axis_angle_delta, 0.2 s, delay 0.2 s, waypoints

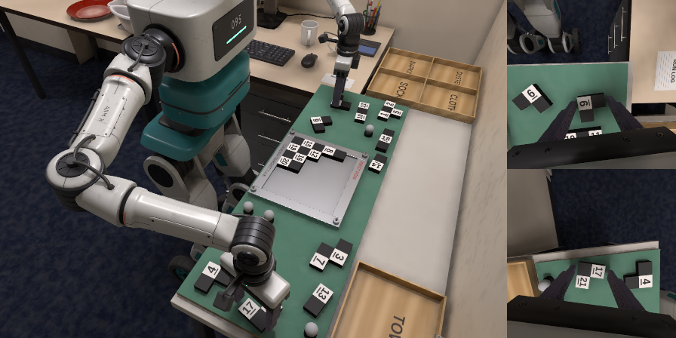R 444 -484 47, 1 0 -100, -96 27 -1, 78. L 361 331 43, 0 0 -100, -11 99 0, 77. Base. Camera 586 -760 788, -32 62 -72, 89 45 -1

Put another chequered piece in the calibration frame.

right position: 0.0 0.0 0.0
left position: 0.1 0.0 -0.7; rotation: -0.19 -0.12 -0.97 0.9
base: 0.0 0.0 0.0
